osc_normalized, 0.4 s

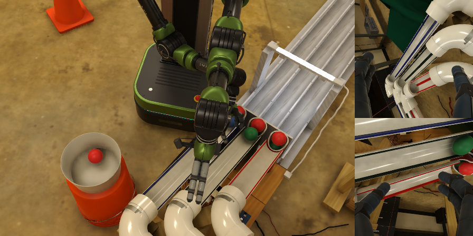R 527 318 606, 25 33 -91, -89 44 -9, 81, tips 0 -50 146, 12 49 147, -12 49 146. L 896 222 897, 70 0 -72, -72 0 -70, 126, tips 0 75 145, 12 -74 147, -12 -74 147. Camera 1262 224 1831, -52 -9 -85, -22 98 2

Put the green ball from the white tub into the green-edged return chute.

done
